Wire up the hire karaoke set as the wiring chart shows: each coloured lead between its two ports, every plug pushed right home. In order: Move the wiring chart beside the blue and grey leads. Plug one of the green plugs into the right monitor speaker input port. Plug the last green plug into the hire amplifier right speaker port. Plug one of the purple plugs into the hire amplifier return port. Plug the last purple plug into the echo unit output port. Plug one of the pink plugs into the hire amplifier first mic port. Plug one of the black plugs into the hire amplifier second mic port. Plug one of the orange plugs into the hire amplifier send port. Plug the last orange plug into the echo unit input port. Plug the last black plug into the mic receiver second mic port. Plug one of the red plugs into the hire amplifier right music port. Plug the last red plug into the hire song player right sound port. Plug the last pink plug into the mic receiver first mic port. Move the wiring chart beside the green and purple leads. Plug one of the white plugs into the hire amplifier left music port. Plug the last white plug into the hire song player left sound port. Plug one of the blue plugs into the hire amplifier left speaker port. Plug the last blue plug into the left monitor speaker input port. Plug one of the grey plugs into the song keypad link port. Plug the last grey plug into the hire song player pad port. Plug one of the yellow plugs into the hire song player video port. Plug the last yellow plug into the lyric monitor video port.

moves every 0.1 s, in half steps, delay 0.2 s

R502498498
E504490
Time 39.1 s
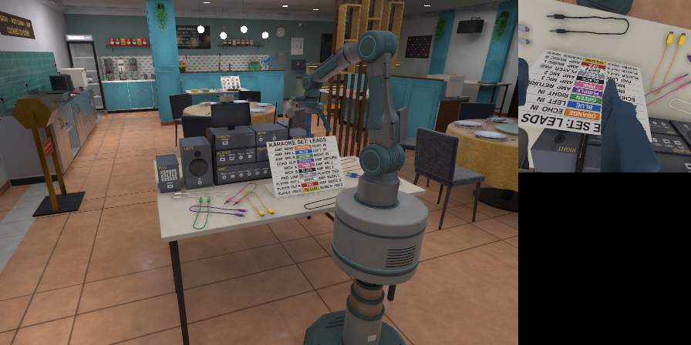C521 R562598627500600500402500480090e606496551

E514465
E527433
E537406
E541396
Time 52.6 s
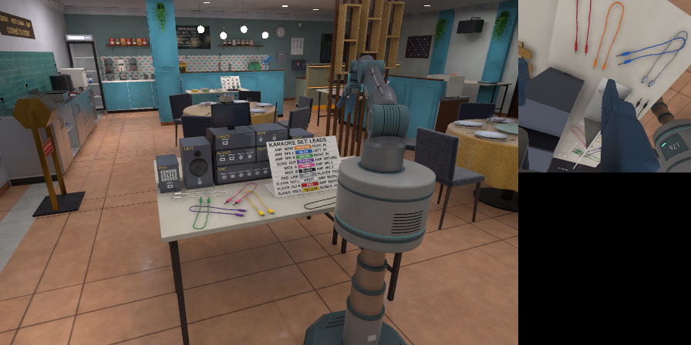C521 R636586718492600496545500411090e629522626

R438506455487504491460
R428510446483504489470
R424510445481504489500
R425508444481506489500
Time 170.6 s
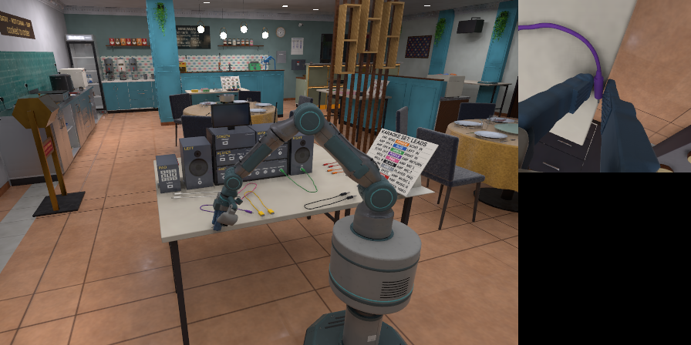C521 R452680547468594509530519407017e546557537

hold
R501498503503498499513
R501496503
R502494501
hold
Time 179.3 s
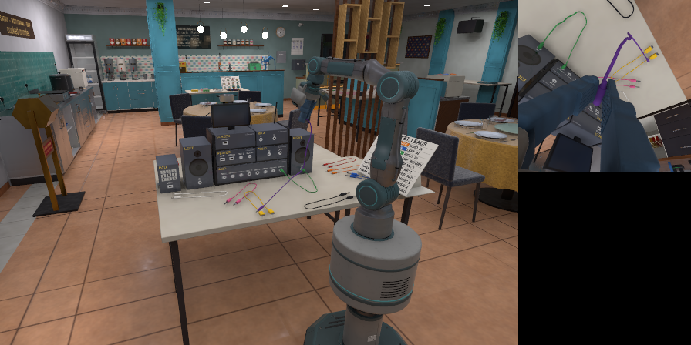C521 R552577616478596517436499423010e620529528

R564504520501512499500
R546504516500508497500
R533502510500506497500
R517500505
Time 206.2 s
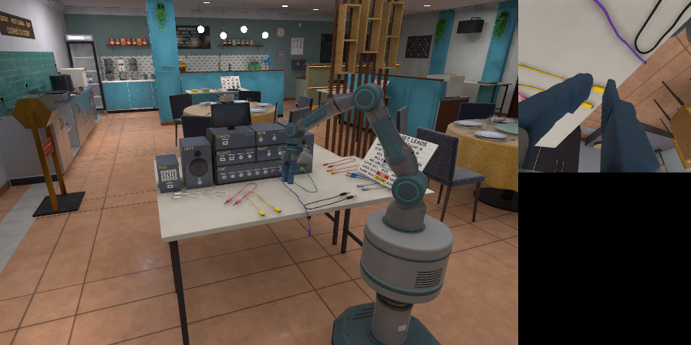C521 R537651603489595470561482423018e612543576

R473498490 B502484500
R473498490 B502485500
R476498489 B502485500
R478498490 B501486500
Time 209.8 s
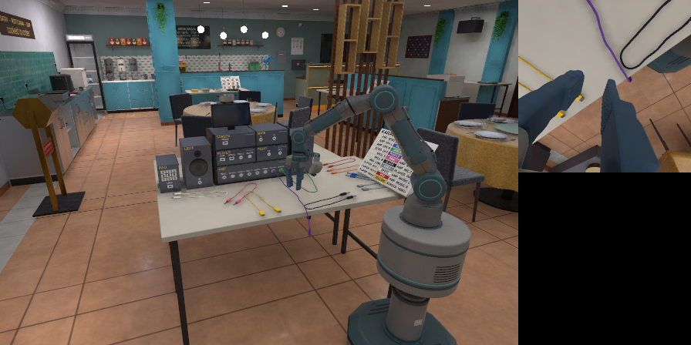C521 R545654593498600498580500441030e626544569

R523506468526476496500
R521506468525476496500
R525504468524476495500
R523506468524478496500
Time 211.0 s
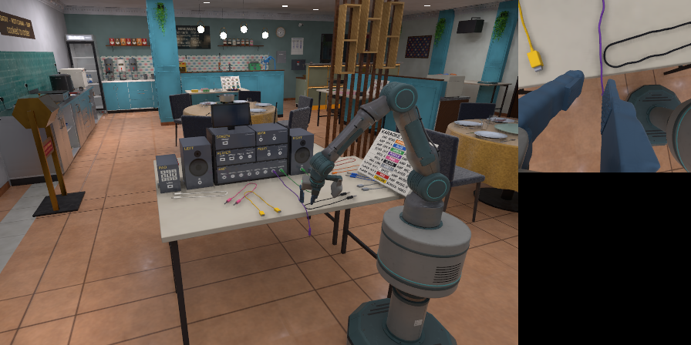C521 R558663574494587549599511494030e630540548

R512530478524476496500
R515528476524476495500
R514528477524476496500
R513530482523480497500
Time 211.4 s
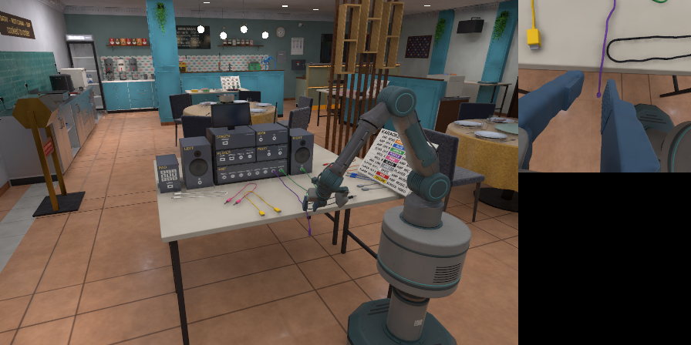C521 R560669570486577562599508512030e626543542

R510534490519482498500
R507536498513486499500
R503534505509492498500
R500530508
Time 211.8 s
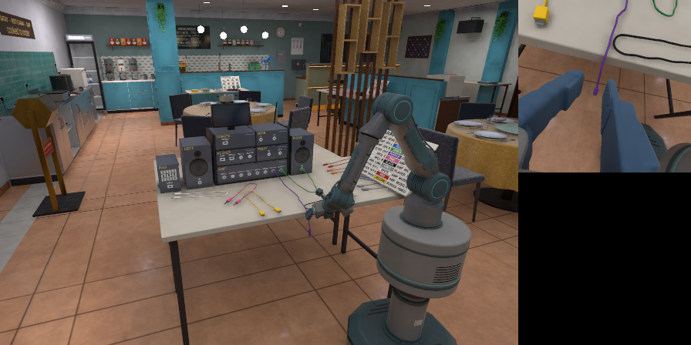C521 R562676566478567571596502528030e620549534

R497522509
R500512506
R501502503
hold
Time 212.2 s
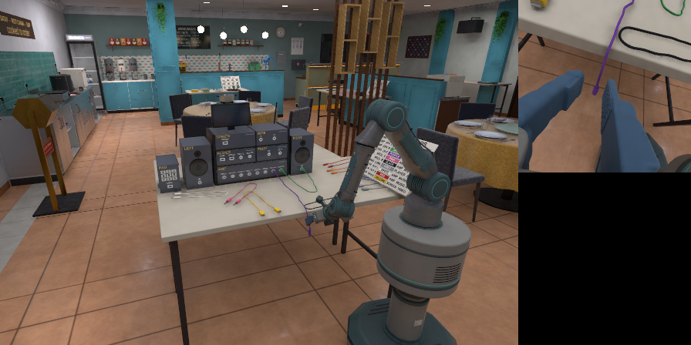C521 R562683567476564573595500532030e614554532

hold
hold
hold
hold
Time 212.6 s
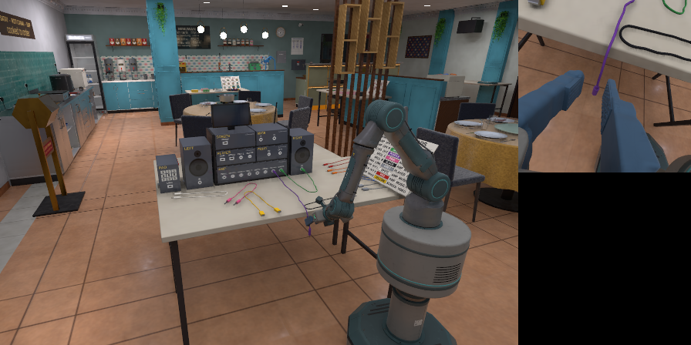C521 R562683568476564573595500532030e613554532

R499498502
hold
hold
hold
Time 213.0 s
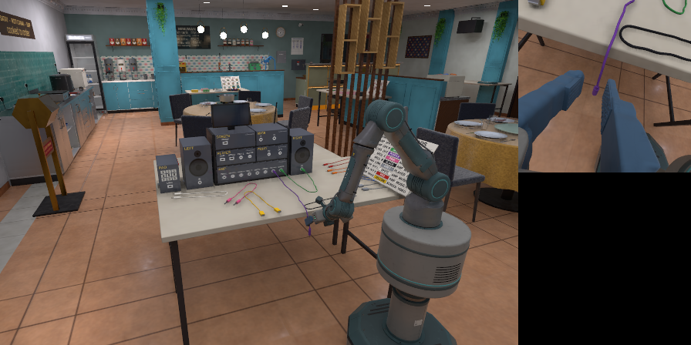C521 R562683568476564573595500532030e613554532

hold
hold
hold
hold
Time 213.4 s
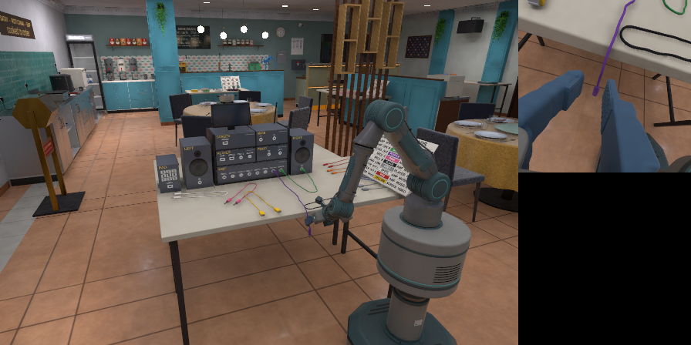C521 R562683568476564573595500532030e613554532

hold
hold
hold
hold
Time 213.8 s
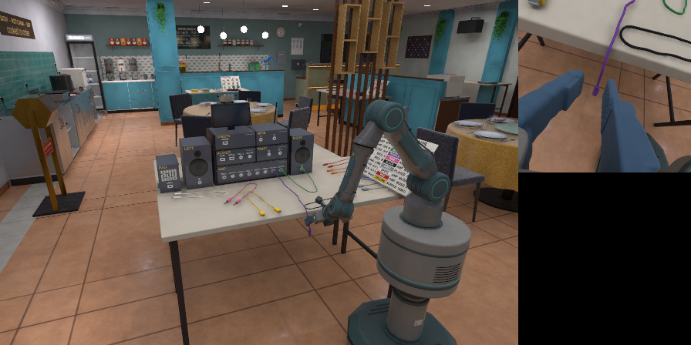C521 R562683568476564573595500532030e613554532

hold
R502506501500500500492
R501516503
R503528505
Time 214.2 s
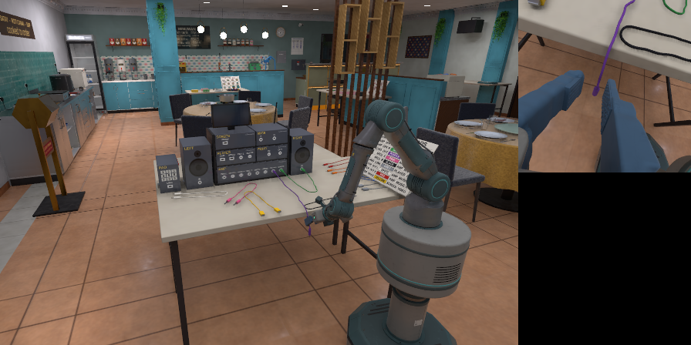C521 R562683568476564573595500532030e613554532

R504536508
R503538510
R502536513501500503500
R498532518
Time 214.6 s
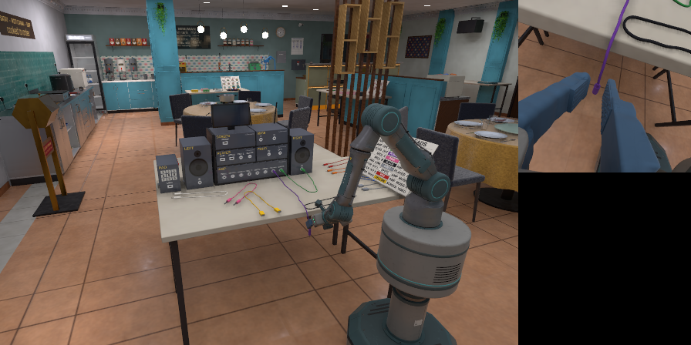C521 R562689569476564573595500532022e609558531

R495528521
R494524523
R493518521
R494512517
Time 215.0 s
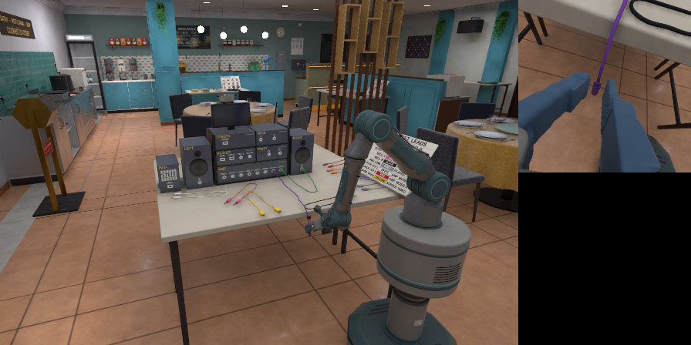C521 R561696573475564573595500532022e603564532

R496506511
hold
R499498502
hold
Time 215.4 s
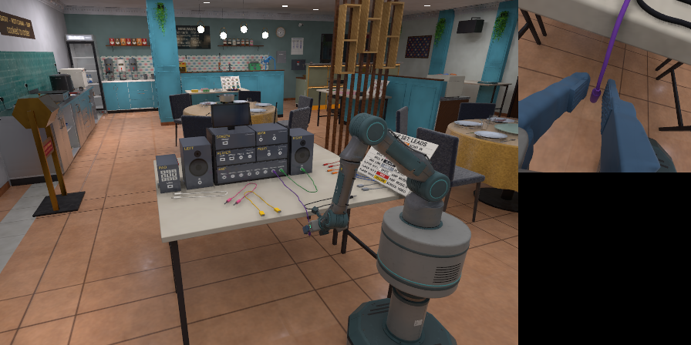C521 R560700576476564573595500532022e600567535

hold
hold
hold
hold
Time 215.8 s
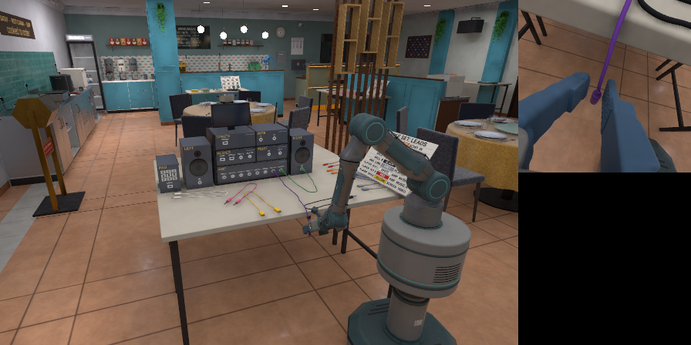C521 R560700577475564573595500532022e600567535

hold
hold
hold
hold
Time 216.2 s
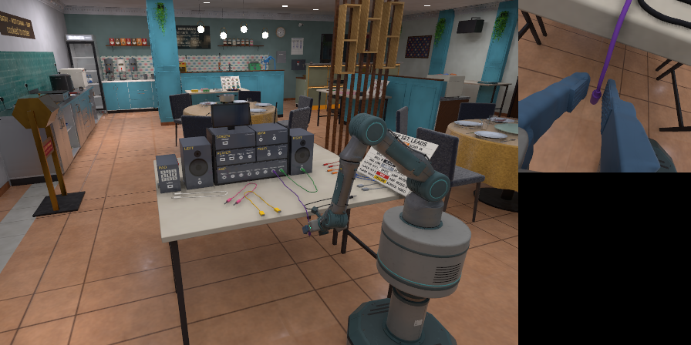C521 R560700577475564573595500532022e600567535

hold
hold
hold
R503498499500500500495
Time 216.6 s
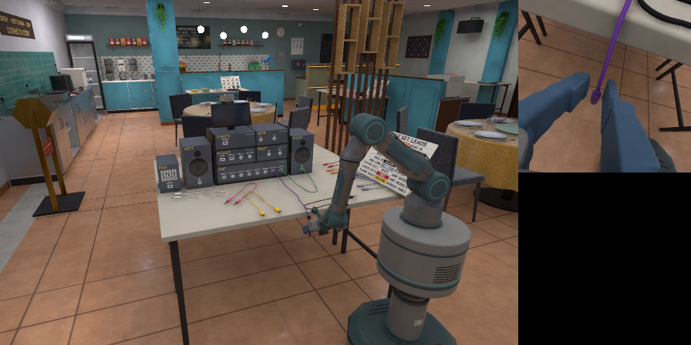C521 R560700577475564573595500532022e600567535

R500498500
R498498499500500500491
R498498499
R498498499
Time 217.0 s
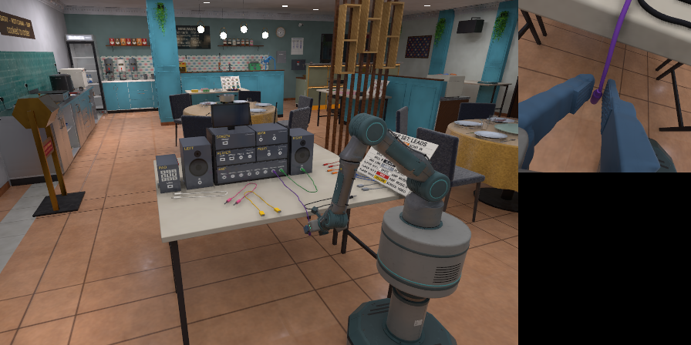C521 R560700577475564573595500532016e600567535

hold
R502498501500500500487
hold
hold
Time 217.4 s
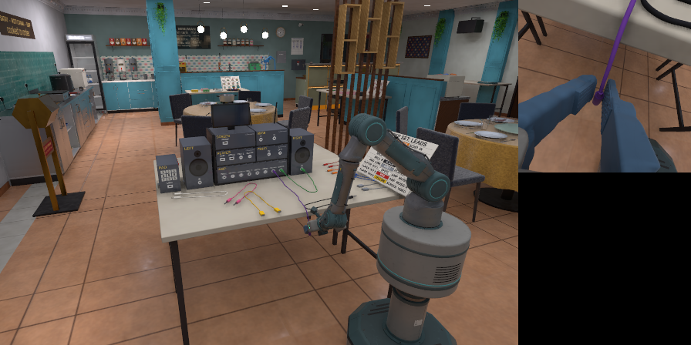C521 R559700577476564573595500532013e600567535

hold
hold
hold
R503484492
R504468487
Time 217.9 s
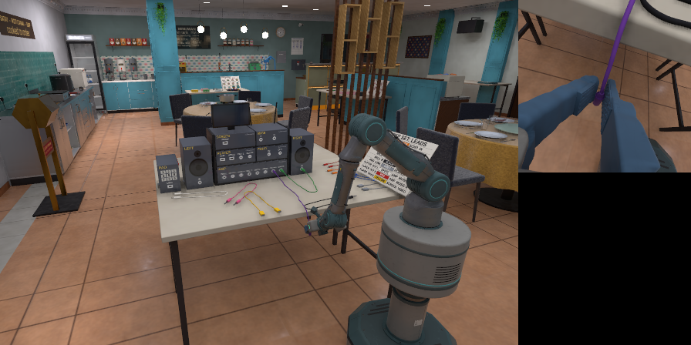C521 R559700577476564573595500532010e600567535

R506450483
R506440483499502502500
R505434485498504506500
R504434489497508510500
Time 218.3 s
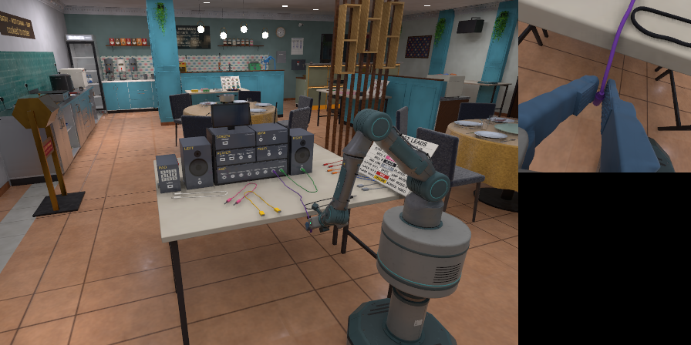C521 R560693574475564573595500532010e604563534

R501436496495514515500
R499438502495518519500
R499440504493522523500
R499442504492522525500
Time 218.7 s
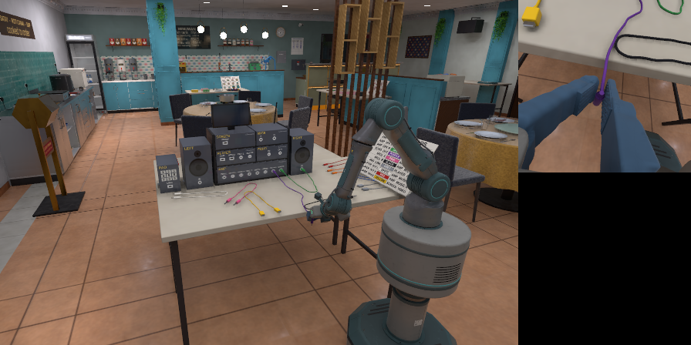C521 R560679572475564573597510524010e614553535

R498440504493522526500
R498440506493522526500
R497444510492522525500
R495450517492522526500
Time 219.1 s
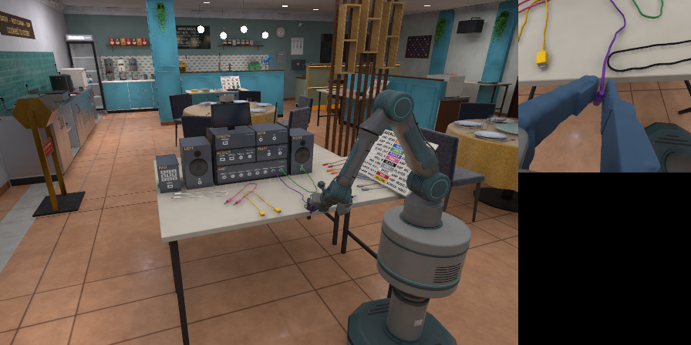C521 R559667573475564573596528508010e623546538

R495458524492522525500
R497464530491522526500
R497470537492522524500
R495474542494522525500
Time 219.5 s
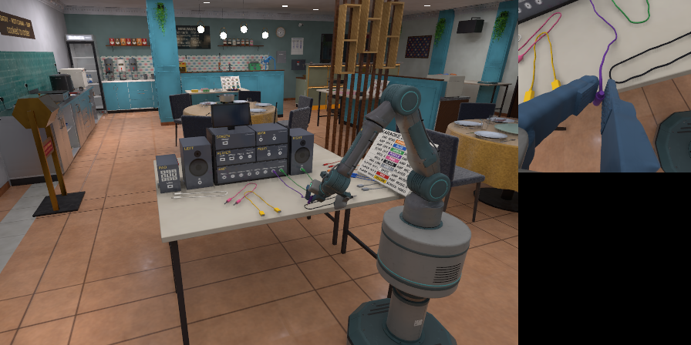C521 R558658577476564573589545490010e630541542

R494474544494522526500
R496472543492522526500
R497472541491522526500
R496474541492522526500
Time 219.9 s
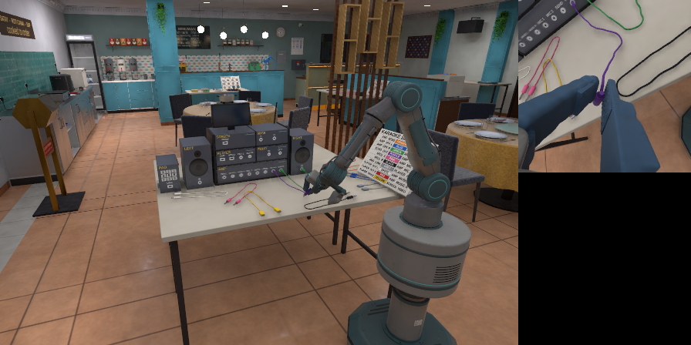C521 R557652586476564573576559474010e633539546

R495476541492522525500
R496476540492520524500
R497476538492520526500
R498474538493522526500
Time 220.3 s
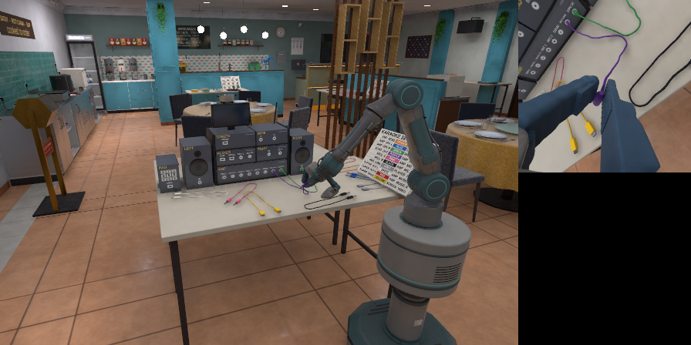C521 R556648595476564573559569458010e636537550

R497472539493522525500
R495472536492522524500
R496474538492522526500
R495476539493522526500
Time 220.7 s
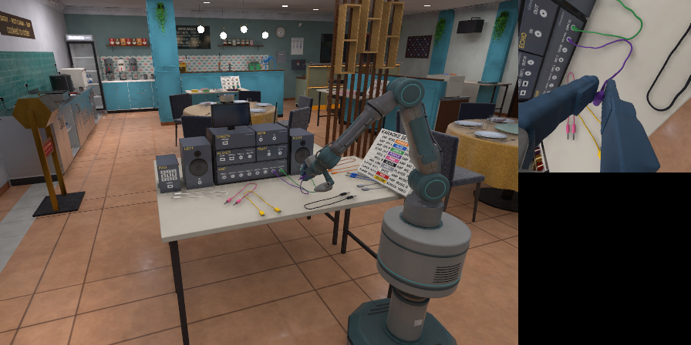C521 R555643604476564573538575446010e639536554

R494474540492522526500
R495474540493522526500
R497476540493522525500
R497478540492522525500
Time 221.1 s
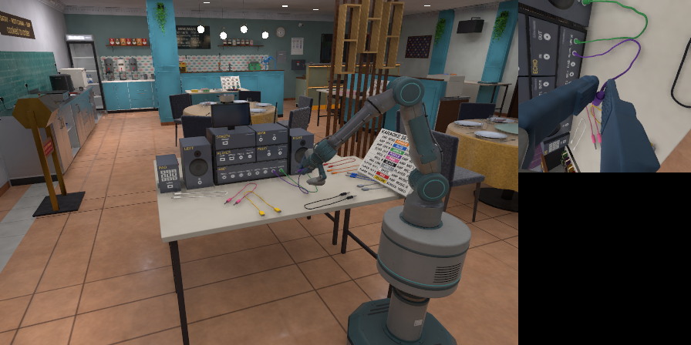C521 R553638612476564573514577437010e641536557

R494482538492522523500
R494488538491524522500
R495494540490524522500
R495498540489524522500
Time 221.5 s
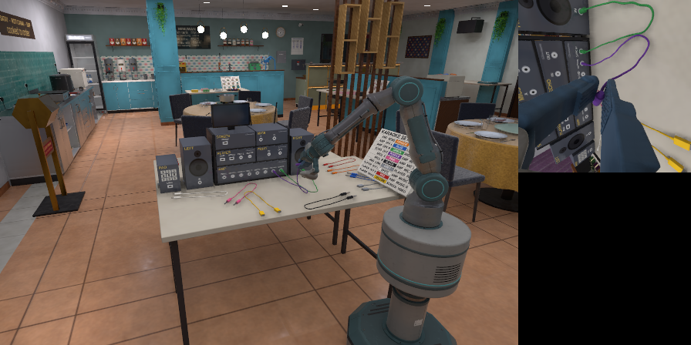C521 R552635621477565573490573432010e641535559

R496498538490526521500
R496498536490526521500
R496498534489524521500
R494496536490524522500
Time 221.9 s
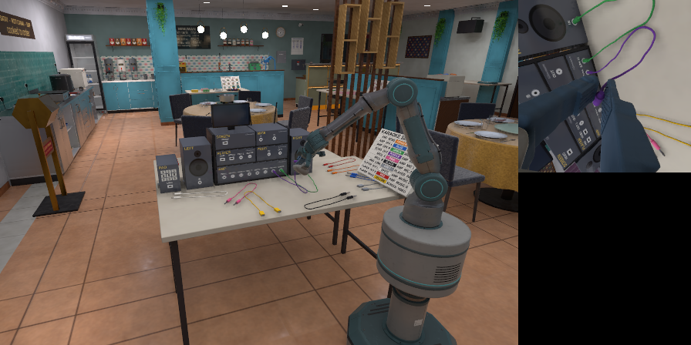C521 R550635629480567571466564431010e639537563

R492496537489524521500
R492498537490524519500
R493500536490524520500
R494502534489526521500
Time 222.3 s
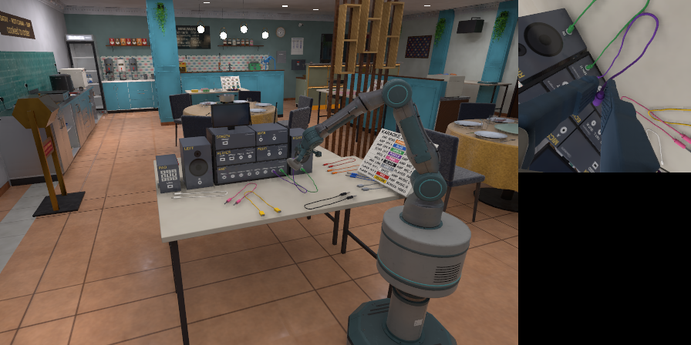C521 R548635637482570569445551434010e636538566

R495500535490526520500
R493496535490524522500
R492498533489524522500
R492498533489524521500
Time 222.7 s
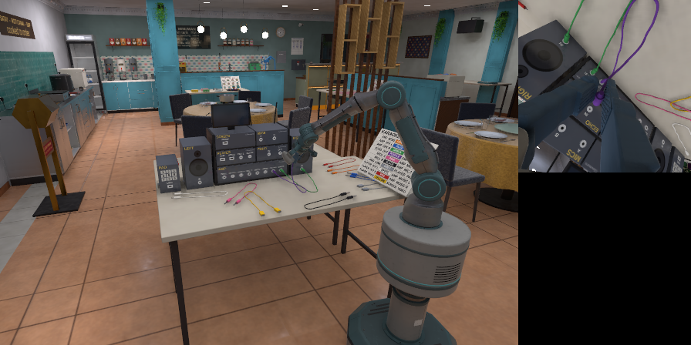C521 R546636645485573566427537443010e633540571

R491498534490524520500
R490500536489526521500
R491500536491526522500
R492498537491524521500
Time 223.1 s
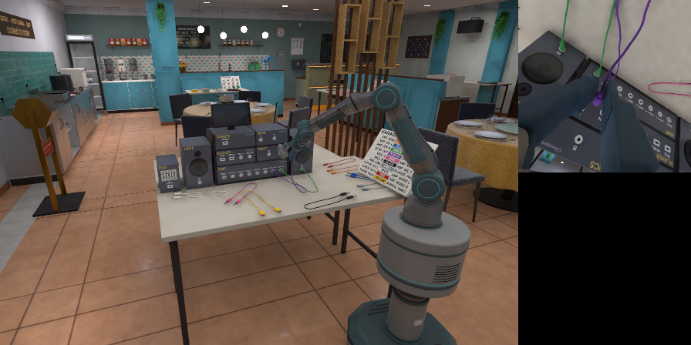C521 R544636653485576563413520455010e631543575

R492500540491520518500
R489502544492518516500
R485510546495512511500
R482514547498506506500
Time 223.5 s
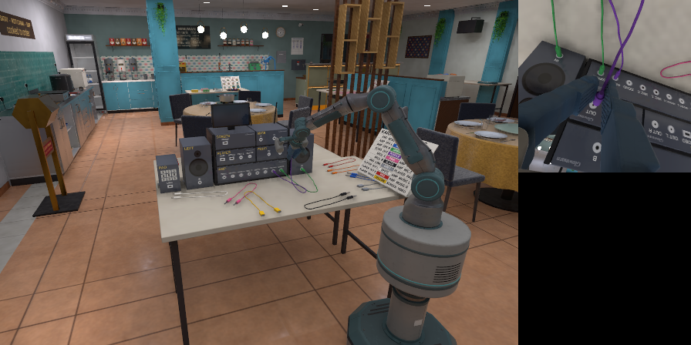C521 R542637661485579560405505470010e628546580

R481520551499502502500
R483520551
R490512535
hold
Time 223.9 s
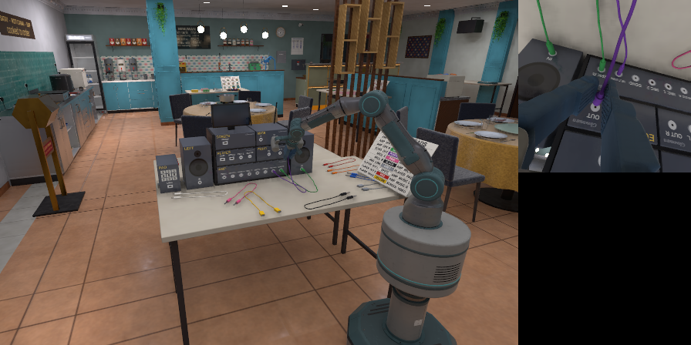C521 R538641672485580558403501474010e623551587

hold
hold
hold
hold
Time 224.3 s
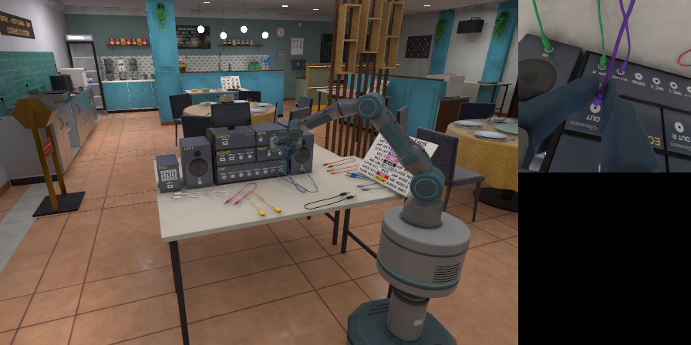C521 R537642675484579559403500474010e621554589

R495502519
R490508537
R490510537
R494504523
R498498508501500502500
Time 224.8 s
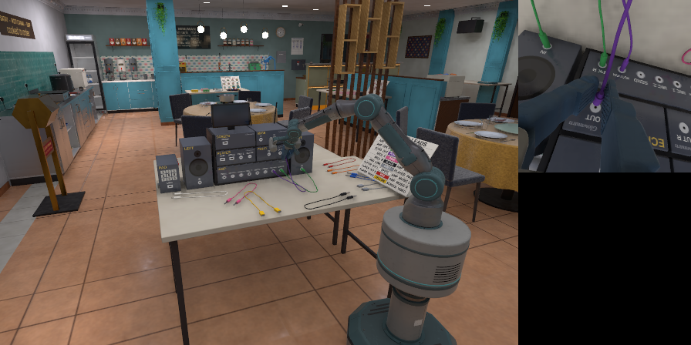C521 R535643679485580558403501474010e619557592

hold
hold
hold
hold
